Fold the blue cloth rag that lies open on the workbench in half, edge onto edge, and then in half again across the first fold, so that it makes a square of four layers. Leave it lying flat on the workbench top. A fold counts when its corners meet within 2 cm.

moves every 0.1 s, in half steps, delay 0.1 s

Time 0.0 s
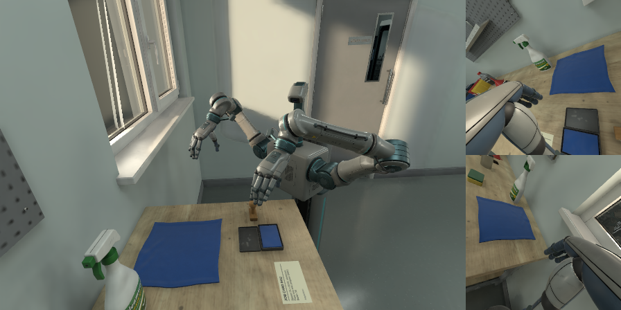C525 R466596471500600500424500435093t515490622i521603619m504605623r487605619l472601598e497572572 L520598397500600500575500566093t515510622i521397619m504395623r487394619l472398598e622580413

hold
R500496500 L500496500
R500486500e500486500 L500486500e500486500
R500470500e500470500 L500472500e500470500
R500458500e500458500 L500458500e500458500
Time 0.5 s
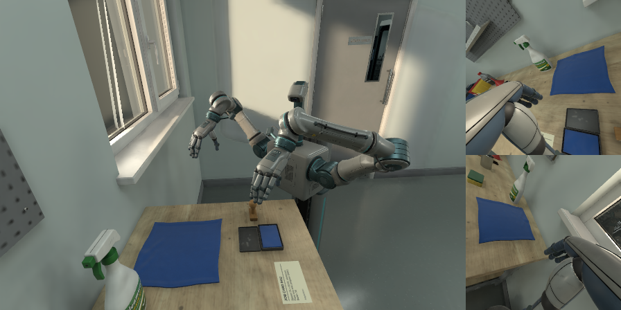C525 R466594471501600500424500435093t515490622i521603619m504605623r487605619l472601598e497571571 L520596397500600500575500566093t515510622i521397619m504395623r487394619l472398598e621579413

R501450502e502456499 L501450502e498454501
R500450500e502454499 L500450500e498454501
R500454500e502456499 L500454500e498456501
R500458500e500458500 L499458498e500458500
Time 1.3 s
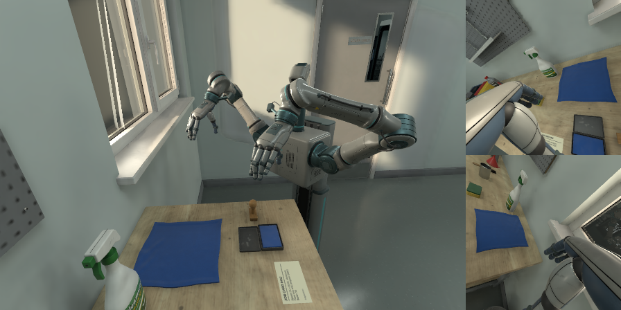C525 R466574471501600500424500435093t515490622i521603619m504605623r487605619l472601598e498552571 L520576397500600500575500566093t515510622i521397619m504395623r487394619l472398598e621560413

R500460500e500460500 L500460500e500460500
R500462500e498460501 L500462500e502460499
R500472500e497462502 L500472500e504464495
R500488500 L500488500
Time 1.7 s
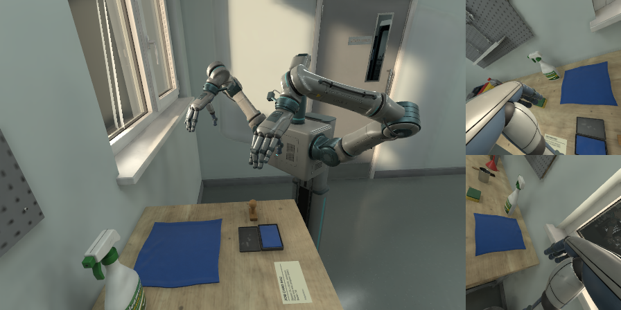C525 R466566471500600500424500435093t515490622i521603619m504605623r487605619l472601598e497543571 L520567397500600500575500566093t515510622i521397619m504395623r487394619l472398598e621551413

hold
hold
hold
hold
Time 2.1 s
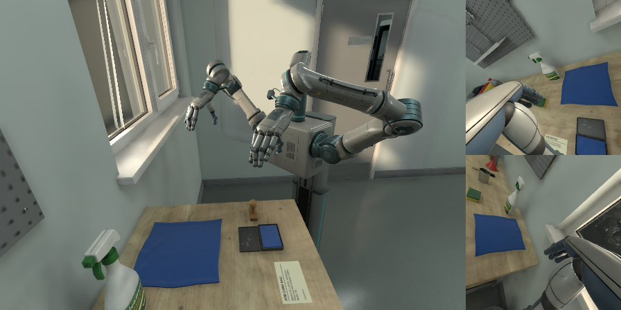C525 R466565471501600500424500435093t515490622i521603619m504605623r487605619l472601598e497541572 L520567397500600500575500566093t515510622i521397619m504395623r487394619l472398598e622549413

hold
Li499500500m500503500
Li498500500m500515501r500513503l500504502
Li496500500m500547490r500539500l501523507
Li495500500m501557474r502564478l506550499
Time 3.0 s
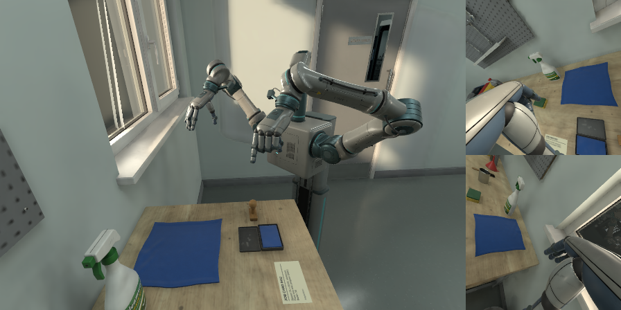C525 R466565471501600500424500435093t515490622i521603619m504605623r487605619l472601598e497541572 L520566397500600500575500566065t515510622i516397619m506462590r490466584l480464580e622549413

Lr501501497l502501498
Ri499500500m500497500 Lr501501497l502501497
Ri498500500m500485501r500487503l500496502
Ri496500500m500454490r500461499l501477507 Lr500501497
Ri495500500m501443474r502436478l506450499 Ll500500498
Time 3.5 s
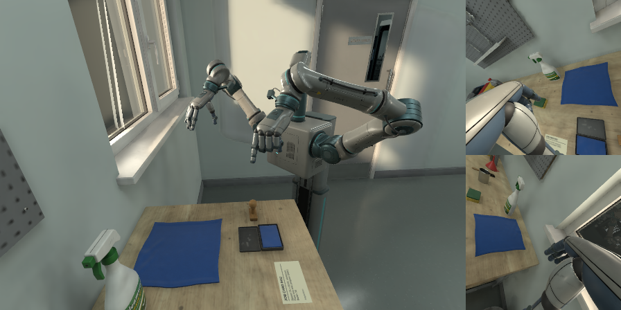C525 R466565471501600500424500435093t515490622i520603619m504595624r487598621l472599600e497541572 L520566397500600500575500566065t515510622i515397619m506464587r492468580l482468573e621549413

Rm503451465r503444462l509442479
Rm502475473r503467462l508456468
Rr501489477l505480475 Lr500500499l501500500
Rm500498495r501497491l502495490
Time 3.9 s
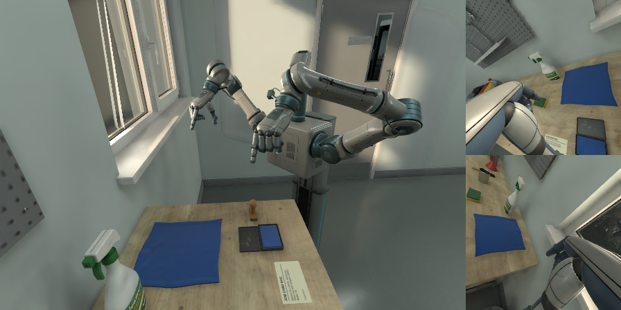C525 R466565471501600500424500435065t515490622i516603619m506538590r490533585l480536580e497541572 L520566397500600500575500566065t515510622i515397619m506464587r491469579l481468571e621549413

R499498498t500504500i500497501m500499498r501499496l502498494 Lt500496500i500503501
R487492493495504507500t500512500i500489503e493504499 L496498489497498504500t500488500i500511503
R474482487487506514500t500512500e485510502 L487494473493494508500t500488500e496514484
R464474481483508519500t500511500i500490502e479516500 L483490461490490515500t500489500i500509502e492522477
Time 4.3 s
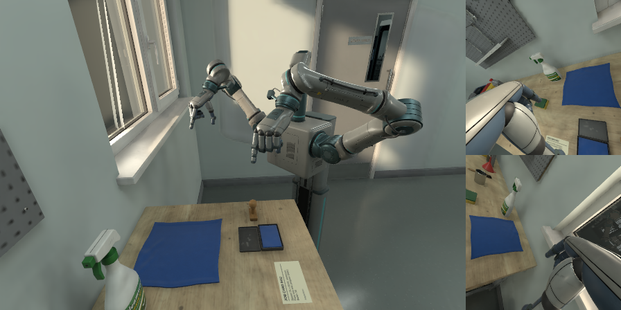C525 R464564470497600497423496436054t515498622i515597621m506536587r492532579l481532572e497541571 L520566395498600498575503567054t515502622i515403621m506464587r492469578l482468571e622549413

R460468477480510522500t500512500i500492502e475520496 L479488454489488518500t500488500i500508502e495524478
R459462475478510526500t500511500i500493501e472522495 L479484450487488518500t500489500i500507501e493524479
R458456473474508528500t500508500i500486501e472524495 L480482447487488521500t500491500i500508501e491528475
R461452471472504527500t500506500i500490501e479518496 L480480447485488522500t500494500i499510501e492530477
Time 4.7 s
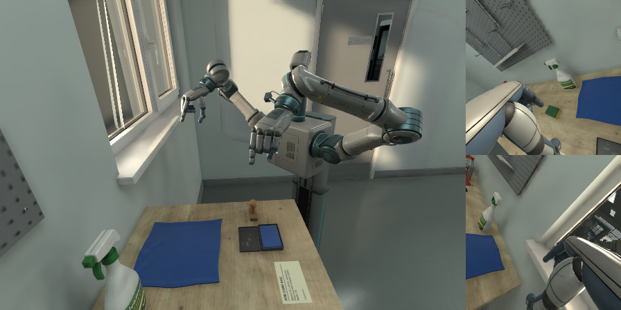C525 R454556465479596483421473444035t515511622i516586623m506536587r492532579l481532571e491545570 L515563385485598489567518572035t515489622i516413623m506464587r492469578l482468571e620553408

R466448471472502527500t500504500i500492500e487512498 L480480447485488522500t500496500i499509500e495524482
R472448470472500527500t500504500 L481478449484488525500t500496500
R476448470471498526500t500504500i499500500 L482476448484490525500t500496500i500501500
R481446467471496526500t500500499i499500500 L484474447484490525500t500502500i500503500
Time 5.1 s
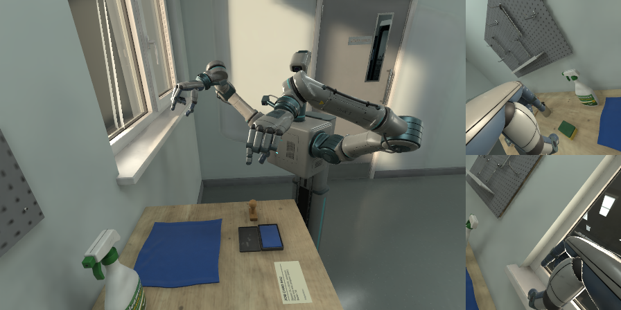C525 R446544458461585464429448454024t515517622i516576623m506536587r492532579l481532571e488547569 L510558373470593477556537574024t515483622i515423623m507464587r492469578l482468571e618558404

R488446466471492526500t500501500 L483474450484490525500t501490497i502517498m500501497r500501497l501500498
R496448463471488526500t500501500i500501500 L484474451482492526500t500499500i500501500m499500500r500500499l501500500
R503450464472484525500t500499500i500497500r500499499l501500499 L485472453481494524500m500500501
R511454462474480524500t500501500i500499500 L486470455481496524500l500500501
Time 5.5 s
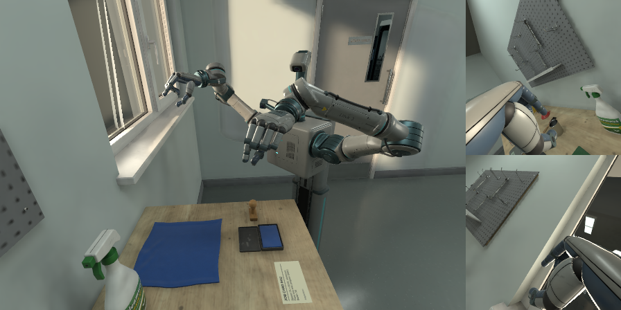C525 R444532450450567445443426463023t515518622i515577623m506536587r492532579l481532571e486549568 L506552361456582463543555572016t515479621i516430623m506464586r492469577l482468570e618561403

R518460462478476522500i500499500 L486470459481498524500
R526468460479474521500 L486470462481500524500
R530476460483472519500 L486470467481502524500
R537486459486466517500 L486472471480504522500
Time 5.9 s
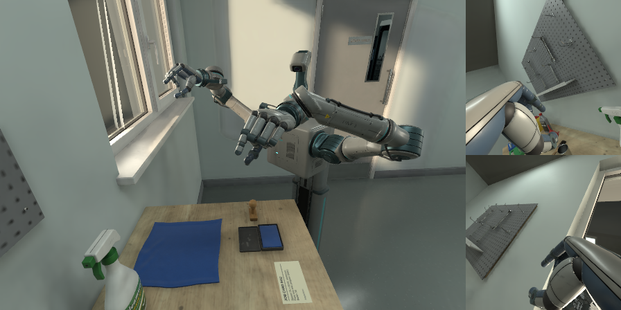C525 R448523441452548427462413467022t515519622i515576623m506536587r492531578l482532570e483552566 L502544352444568453531571564022t515481622i515424623m507464587r492469578l482468570e618563401

R539498460492464514500 L486474476480506522500
R543510462498464513500 L485476481479508521500
R545522466501464511500 L484480488480510518500
R544536468507464508500 L481484495478512514500
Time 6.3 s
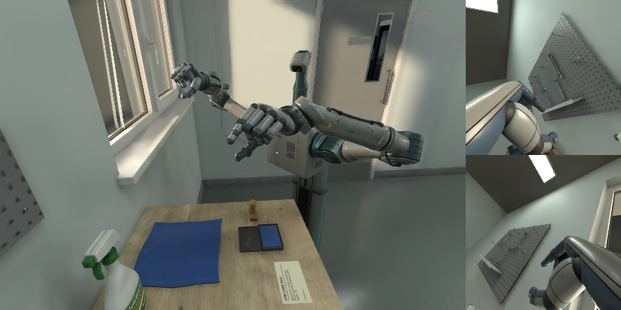C525 R458523432468541415481409463022t515519622i515576623m506536587r492531578l482532570e479555563 L499538347432551447523583551022t515481622i515424623m507464587r492469578l482468570e617567399

R542550469513464507500 L478488498479514512500
R540562473518464504500 L477494504482516508500
R534570479522468502500 L477500508483516507500
R524574486525474500500 L477506513484518504500
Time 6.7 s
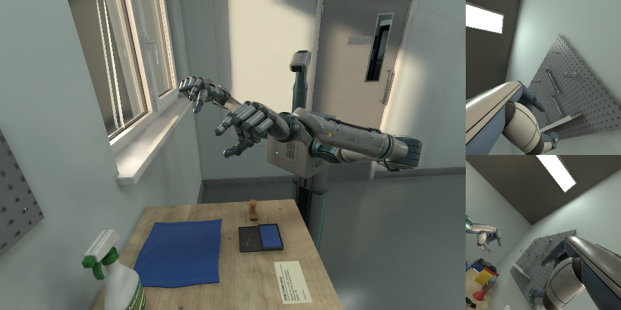C525 R468535425489549414496413451022t515519622i515576623m506536587r492531578l482532570e481552562 L494536347423538448521591536022t515481622i515424623m507464587r492469578l482468570e616570398

R518584492530478500500 L475512516484520500500
R511590499533482498500 L472518520485520497500
R503596501537486497500 L469524522487520493500
R496598505537490497500 L469530522488520491500
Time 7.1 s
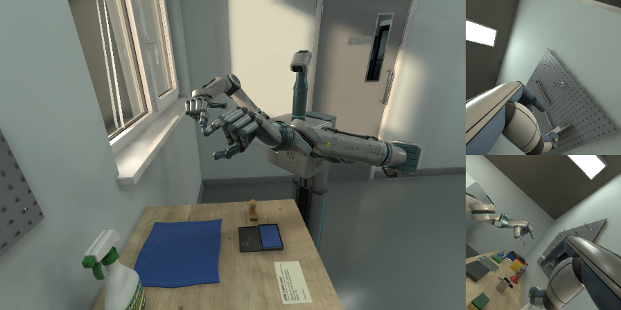C525 R472554424503567426504426433022t515519622i515576623m506536587r492531578l482532570e494538558 L488539352416533456526594521022t515481622i515424623m507464587r492469578l482468570e614573396

R493598508537492497500 L472532523490520490500
R489600513540496498500 L472538525490518487500
R481596515538500499500e526482451 L472540525491516484500
R473594522538504499500e526486451 L474544524493516483500
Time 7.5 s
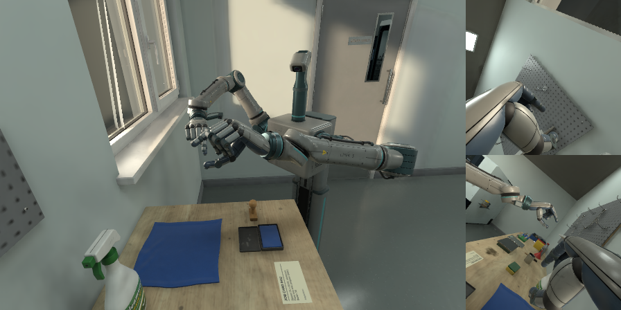C525 R471577427507585449507448415022t515519622i515576623m506536587r492531578l482532570e500533549 L481547357414538465537593510022t515481622i515424623m507464587r492469578l482468570e612574395

R466592526537508500500e523492451 L474548524493516483500
R465586527535512501500 L476554523494516481500
R466582526536514503500 L479556521495514478500
R470576524536516503500 L481554520495512478500
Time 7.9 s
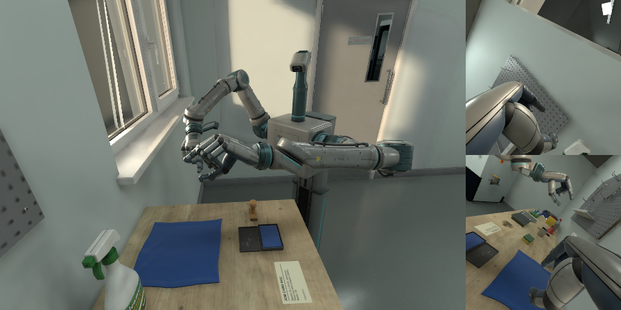C525 R463597434505596473500473404022t515519622i515576623m506536587r492531578l482532570e504531539 L476558362417548473550587500022t515481622i515424623m507464587r492469578l482468570e610572396

R473570522534518504500 L482558517495510478500
R478560514528522505500 L484560516496510477500
R484550509520526503500 L484560513496508477500
R493542504511532499500 L488560511495506475500
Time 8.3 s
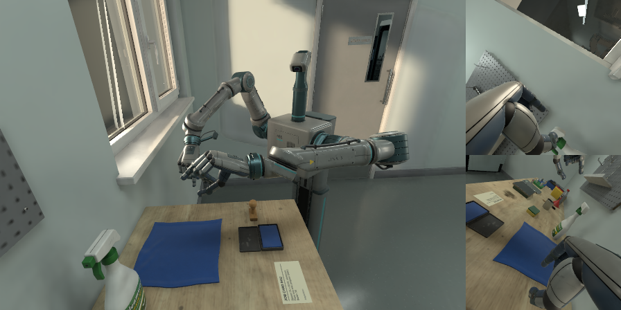C525 R458612439501600496486496401022t515519622i515576623m506536587r492531578l482532570e510532526 L472571366424561477563577492022t515481622i515424623m507464587r492469578l482468570e606566398

R499534498501536497500 L491560512497506474500
R507524492494536497500 L491560509497504474500
R511520487494536497500 L493562508495502475500
R515516482495536496500 L494560506495502475500
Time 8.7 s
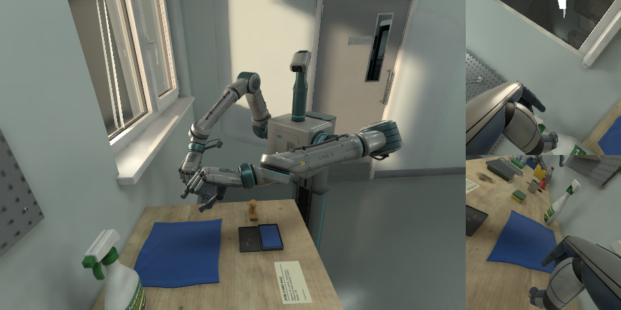C525 R458619438503600495461497408022t515519622i515576623m506536587r492531578l482532570e516532520 L470585369436573478576563487022t515481622i515424623m507464587r492469578l482468570e601560401

R518514479494538494500 L497564502494500473500
R520512478493538495500e542504472 L498562501494498473500
R515510482494532497500e534504479 L500558500495498475500
R509506492497516499500e510502494 L500536500496498484500
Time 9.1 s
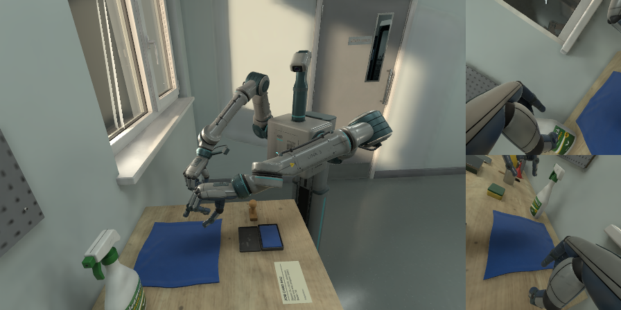C525 R462622433505599490436495423022t515519622i515576623m506536587r492531578l482532570e525533513 L470599369451583475587547485022t515481622i515424623m507464587r492469578l482468570e594554405

R503502498500504500500e486496512 L500514500
Re472494520 L498502501
R500500500e471496521
Re472496520
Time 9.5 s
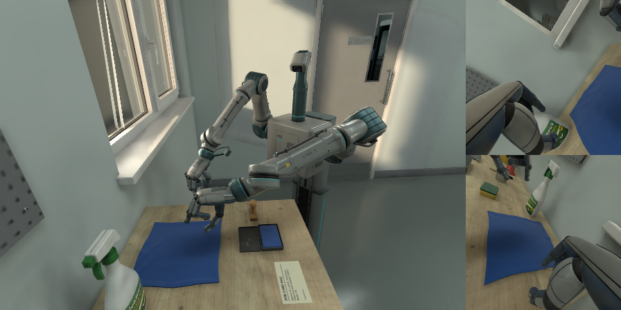C525 R463622432505599489433495426022t515519622i515576623m506536587r492531578l482532570e524532514 L470603369455585473589542485022t515481622i515424623m507464587r492469578l482468570e591552407

Re474498519
Re474498519
Re475500516
R500500500e475500516
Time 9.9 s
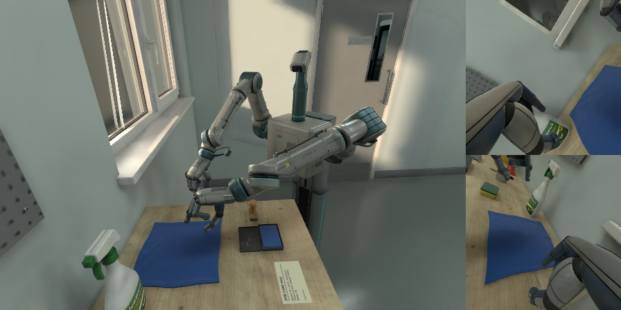C525 R463622432505599489433495426022t515519622i515576623m506536587r492531578l482532570e519532518 L470603369455585473589542485022t515481622i515424623m507464587r492469578l482468570e591552407

Re475502516
Re475502516
Re473504517
Re470506519
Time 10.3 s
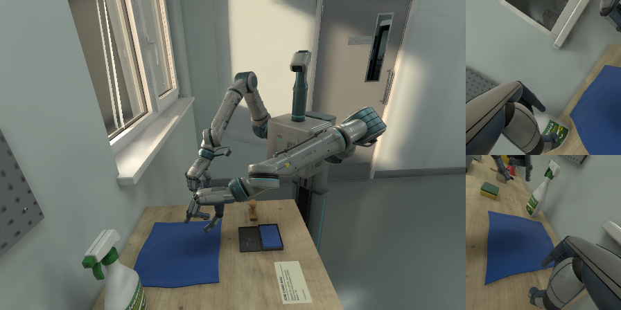C525 R463622432505599489433495426022t515519622i515576623m506536587r492531578l482532570e513532522 L470603369455585473589542485022t515481622i515424623m507464587r492469578l482468570e591552407

R502500499e470508519
Re466508521
Re461512524
R500502500e456516527
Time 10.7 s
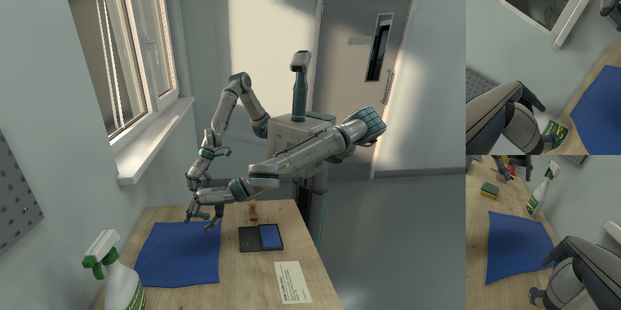C525 R463622432504599489433495426022t515519622i515576623m506536587r492531578l482532570e506533526 L470603369455585473589543485022t515481622i515424623m507464587r492469578l482468570e591552407

Re452522529
R500500500e446528530 L500500500
Re442534532
R502500499e438542532
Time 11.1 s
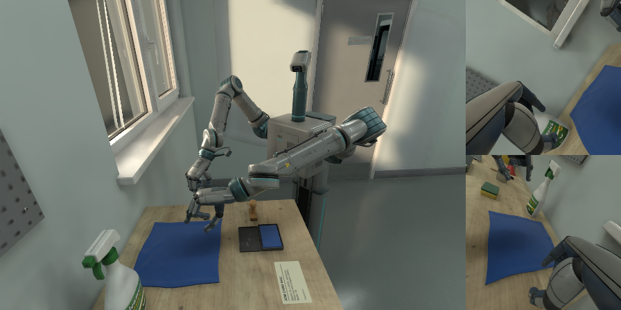C525 R463622432504599489433495426022t515519622i515576623m506536587r492531578l482532570e496538533 L470603369455585473589542485022t515481622i515424623m507464587r492469578l482468570e591552407

R502502499501502497500e446546526 L500504500501500497500
R507506492498514497500e483518498 L501526497498498488500
R515510482495530496500e521486468 L502546495494494481500
R522510478495536496500 L505552493492492477500
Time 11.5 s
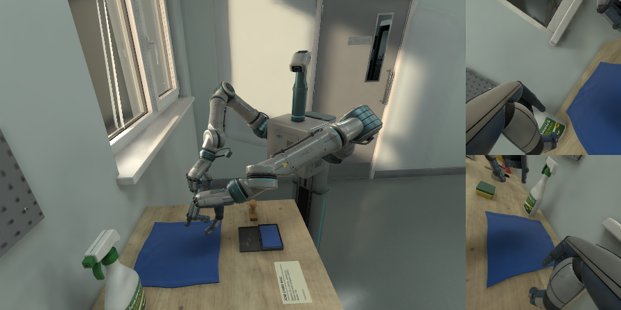C525 R464623431505599488427495432022t515519622i515576623m506536587r492531578l482532570e487545537 L470607369461588472592537486022t515481622i515424623m507464587r492469578l482468570e589551408

R522512478495538496500 L508554489492492477500
R521512479493538495500 L508550489490490478500
R521512479493538495500 L506548490490490478500
R520514482495538496500e541494450 L505542488488490479500
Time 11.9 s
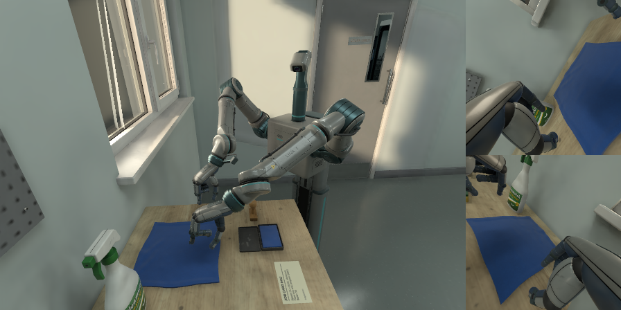C525 R469625426505598482411496455022t515519622i515576623m506536587r492531578l482532570e496540526 L473618366478591464597520490022t515481622i515424623m507464587r492469578l482468570e579547414

R521512479495536496500 L507540484487488480500
R521512479495534496500 L507536484488488482500
R517510481494532497500 L506530485489488485500
R516508484495528496500 L505524488489488488500
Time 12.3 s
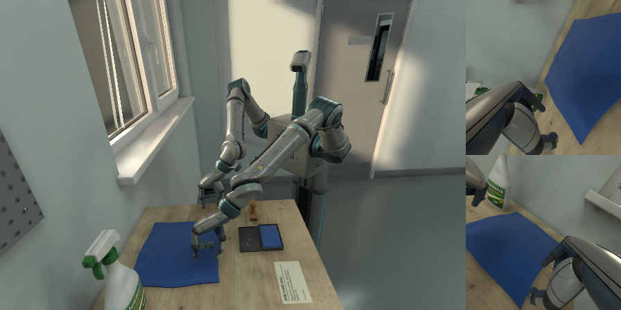C525 R473628422502597477402498481022t515519622i515576623m506536587r492531578l482532570e505539515 L475626363494589455600506497022t515481622i515424623m507464587r492469578l482468570e567546422

R514506488496522497500 L504518491490490490500
R508504493499512498500 L503510496
hold
R502500499500500500500
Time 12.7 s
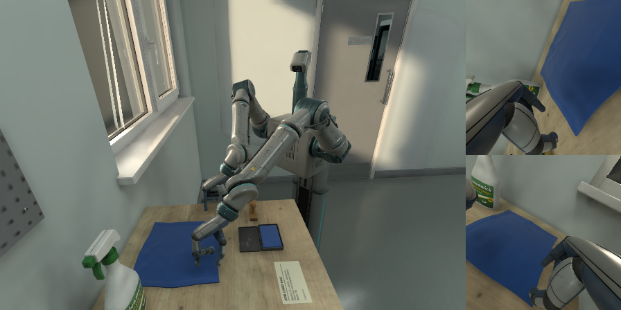C525 R475629419501597475400500494022t515519622i515576623m506536587r492531578l482532570e510540509 L476629361501587451600500503022t515481622i515424623m507464587r492469578l482468570e560546428

hold
hold
R503522498500502500500e497508490 L500520500497500499500
R507544496499504498500 L501542502
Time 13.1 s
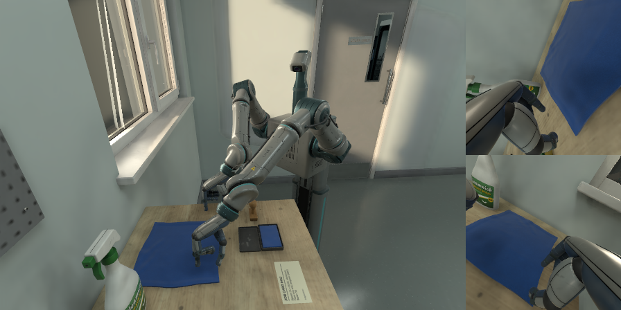C525 R475629419501597475400499495022t515519622i515576623m506536587r492531578l482532570e510540509 L476629361501587450600500503022t515481622i515424623m507464587r492469578l482468570e560546428

R507552496 L503554501
R503548498500502500500 L503550501
R502540499 L501540502
R503532501 L499530503
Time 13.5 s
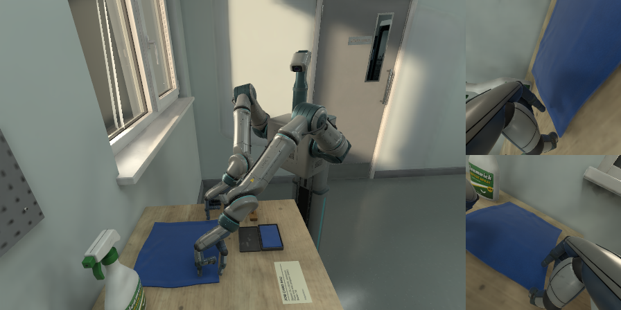C525 R477640419501597475400500497022t515519622i515576623m506536587r492531578l482532570e511543504 L476640361502586450600500503022t515481622i515424623m507464587r492469578l482468570e558550427

R498518501 L498516501
L500506500
R500500500
hold
